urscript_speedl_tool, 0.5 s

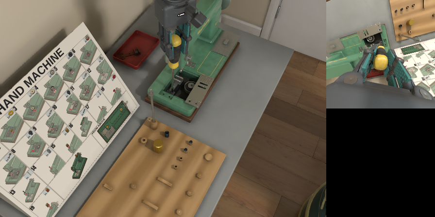R 23 607 615, 0 100 0, -89 0 -45, 28. Base. Camera 840, -1 82 57, 100 1 0

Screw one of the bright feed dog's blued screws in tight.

speedl(in_tool([0.001, 0.003, 0.006, 0.01, 0.01, 1.63]), a=5)
rq_move(255)
set_base([0.000, 0.000, 0.000])
